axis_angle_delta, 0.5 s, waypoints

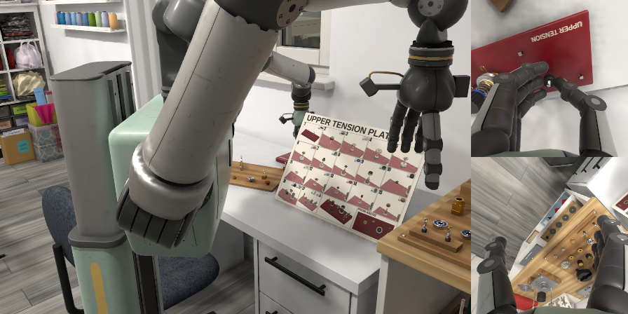R 467 -131 376, 0 0 -100, 0 100 0, 126, tips 0 -75 145, 23 74 147, 0 74 147, -23 74 147. L 319 811 67, 3 -6 -100, -44 90 -6, 13, tips 0 16 145, 23 -11 146, 0 -15 147, -23 -10 146. Base. Camera 261 -788 629, -12 93 -35, 99 11 -4

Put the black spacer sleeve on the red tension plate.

right position: 0.0 0.0 0.0; rotation: 0.72 -0.69 -0.04 0.1
left position: 0.1 0.0 -2.3; rotation: 0.40 0.81 -0.44 0.2; gripper: 0.0; thumb: 0.0 -0.5 -0.1; index: 0.0 -0.1 0.0; middle: 0.0 0.7 -0.2; ring: 0.0 0.0 0.0
base: 0.0 0.0 0.0
